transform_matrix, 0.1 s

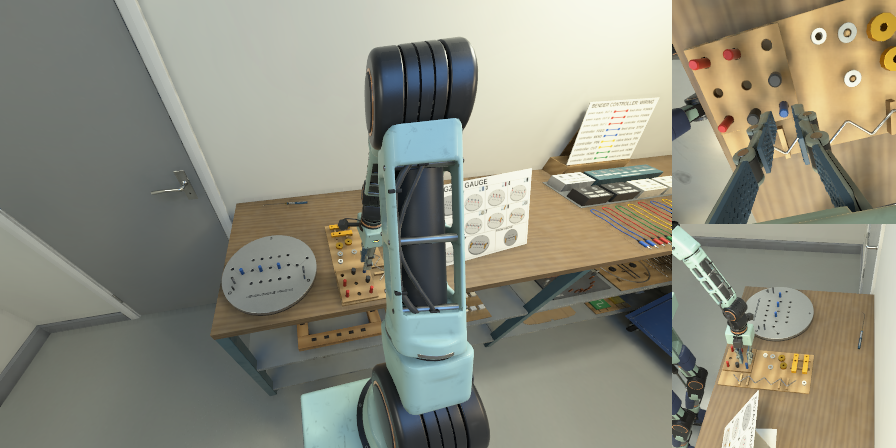R 444 -75 71, 0 0 -100, 100 -1 0, 22. Base. Camera 1 118 694, 71 -15 -69, -20 -98 0
matrix: 0.010 1.000 0.001 0.444 1.000 -0.010 -0.002 -0.075 -0.002 0.001 -1.000 0.071; gripper: 0.022
base: 0.000 0.000 0.000

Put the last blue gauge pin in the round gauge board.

matrix: 0.011 1.000 0.001 0.444 1.000 -0.011 -0.004 -0.075 -0.004 0.001 -1.000 0.064
